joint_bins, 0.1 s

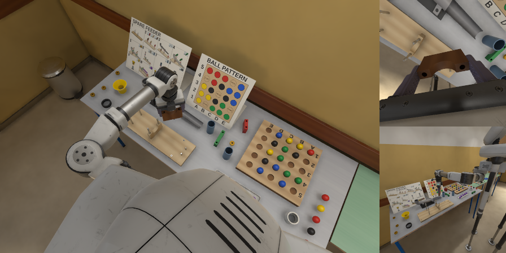R joints -94 103 90 112 78 85 -52, 603 279 979, 0 0 -100, 58 -82 0, 90. Torso joints 664. Base. Camera 188 20 1770, 42 18 -89, 37 -93 -1

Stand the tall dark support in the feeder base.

127 128 130 114 126 129 127 186 128 128 128 128
